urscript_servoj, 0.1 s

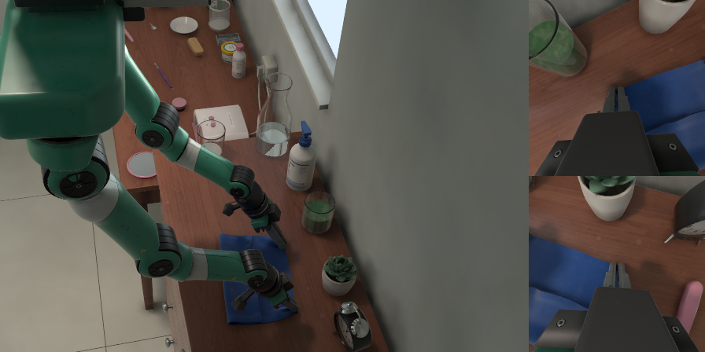R joints -10 17 48 3 -36 -6, 428 -117 967, 47 12 -87, 24 -97 0, 4. L joints -17 21 41 -2 -33 3, 431 71 967, 47 -12 -87, -27 -96 -1, 3. Torso joints 595. Base. Camera 141 -1002 2420, 14 66 -74, 99 -14 7
servoj([-0.1748, 0.2882, 0.8417, 0.0538, -0.6241, -0.1074]) # right
rq_move(244) # right
servoj([-0.3022, 0.3645, 0.7150, -0.0377, -0.5731, 0.0565]) # left
rq_move(244) # left
set_torso([0.595])
set_base([0.000, 0.000, 0.0000])

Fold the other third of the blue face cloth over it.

servoj([-0.1796, 0.2640, 0.9085, 0.0492, -0.6748, -0.0977]) # right
rq_move(241) # right
servoj([-0.3022, 0.3318, 0.8017, -0.0259, -0.6376, 0.0469]) # left
rq_move(255) # left
